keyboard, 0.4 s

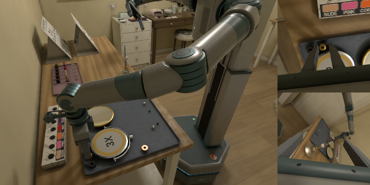R -10 307 1259, 20 34 -92, -57 -72 -39, 128. L -197 577 416, 0 100 0, -36 0 93, 32. Base. Camera 614, 0 58 81, 100 0 0

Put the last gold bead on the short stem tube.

L> f4 s1
